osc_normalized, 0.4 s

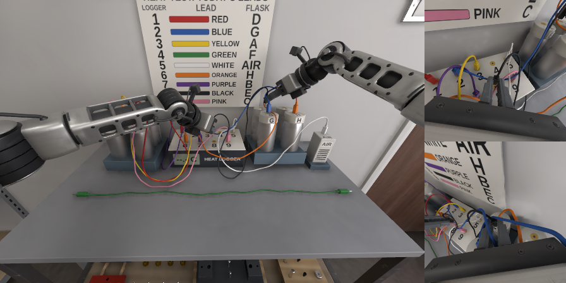R 694 -235 1025, 59 48 -65, 64 -77 0, 11. L 635 -21 933, 61 -46 -64, -60 -80 0, 11. Base. Head -3 31. Camera 128 -4 1192, 85 -4 -52, -4 -100 0

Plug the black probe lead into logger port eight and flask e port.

[0.000, 0.000, 0.000, 0.000, 0.000, 0.000, 1.00, 0.000, 0.000, 0.000, 0.000, 0.000, 0.000, 1.00, 0.000, 0.000, 0.000, 0.000, 0.000]
